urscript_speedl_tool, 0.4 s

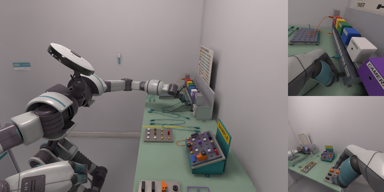R -209 378 347, 5 71 70, 99 -13 7, 13, tips 22 34 153, 23 81 155, 8 54 93. L 385 734 1464, 60 78 -18, -2 -21 -98, 0, tips 19 -50 153, 24 -71 156, 9 -56 79. Base. Camera 786, -1 40 92, 100 4 0

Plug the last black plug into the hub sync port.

speedl(in_tool([0.000, 0.000, 0.000, 0.00, 0.00, 0.00]), a=5) # right
rq_move(227) # right
set_thumb([0.000, 0.000, 0.000]) # right
set_index([0.000, 0.000, 0.000]) # right
set_middle([0.000, 0.000, 0.000]) # right
speedl(in_tool([-0.004, -0.004, -0.007, 0.00, 0.00, 0.00]), a=5) # left
rq_move(232) # left
set_thumb([0.000, 0.064, 0.011]) # left
set_index([-0.007, -0.058, 0.010]) # left
set_middle([0.000, 0.003, 0.020]) # left
set_base([0.000, 0.000, 0.000])
